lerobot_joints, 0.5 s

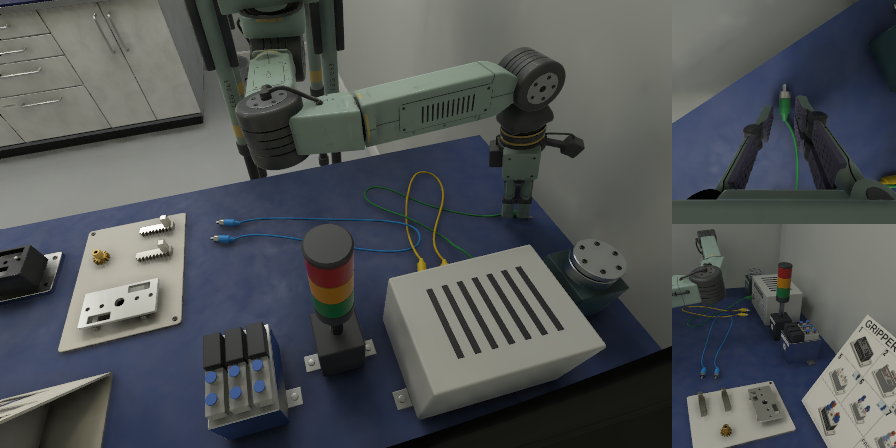R joints 13 99 -83 100 -87 82 30, 660 369 898, 13 22 -97, 85 -52 -1, 26. Torso joints 619. Base. Camera 1018 -46 1394, -62 12 -77, 24 97 -4
{"j1.pos": 12.6, "j2.pos": 98.7, "j3.pos": -83.1, "j4.pos": 99.6, "j5.pos": -87.3, "j6.pos": 82.0, "j7.pos": 29.6, "grip.pos": 22, "t1.pos": 618.9, "forward.pos": 0.0, "left.pos": 0.0, "turn_left.pos": 0.0}

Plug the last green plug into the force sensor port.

{"j1.pos": 12.2, "j2.pos": 97.6, "j3.pos": -84.6, "j4.pos": 99.6, "j5.pos": -88.8, "j6.pos": 80.7, "j7.pos": 29.8, "grip.pos": 22, "t1.pos": 618.9, "forward.pos": 0.0, "left.pos": 0.0, "turn_left.pos": 0.0}
